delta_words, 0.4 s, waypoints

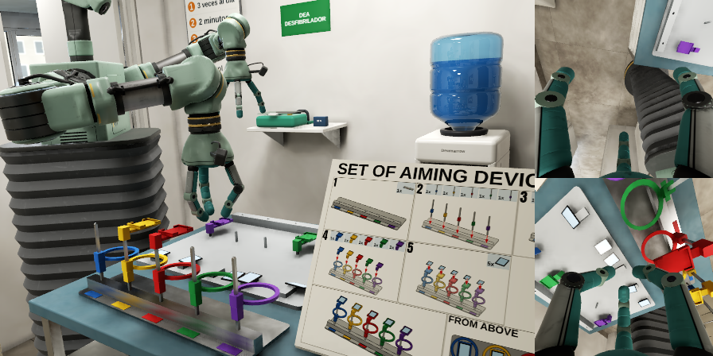R -118 242 853, 1 100 0, -99 0 14, 29, tips 0 -23 146, 20 11 146, -20 11 147. L -90 100 1435, 0 100 0, 6 0 -100, 142, tips 0 82 147, 71 -41 147, -71 -41 147. Base. Camera 407, -1 21 98, 100 6 0

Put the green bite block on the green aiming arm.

R right 120 down 67 away 111 tipnear 1 ccw 1 tipleft 1 close 1t500500500i500500500m500500500 L left 1 tipaway 0 B500500500
